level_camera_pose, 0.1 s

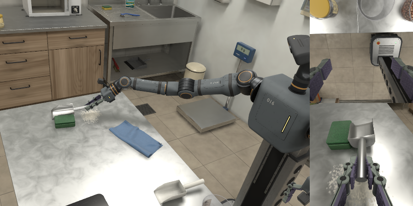R -235 847 1207, -78 54 -32, -33 8 94, 16. L 531 661 502, 0 100 0, -53 0 85, 106. Camera 900, 7 54 84, 99 -14 0
R441712552422554468467508594016 L633665375500600500447500585106

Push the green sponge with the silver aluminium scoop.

R448712548431554452448509585007
